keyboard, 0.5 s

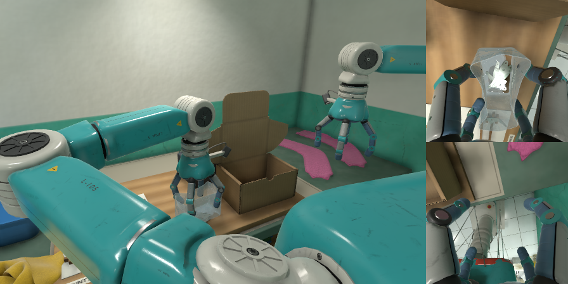R 324 251 600, 0 100 0, 85 0 -52, 100, tips 0 -57 123, 57 0 123, 0 57 123, -57 0 123. L -40 353 517, 0 100 0, 99 0 -17, 70, tips 0 46 123, 37 0 123, 0 -37 123, -39 0 124. Base. Camera 415, 0 37 93, 100 0 0

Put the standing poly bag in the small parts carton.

L> x42 thumb 0 -19 0 index -17 0 0 middle 0 15 0 ring 18 0 0
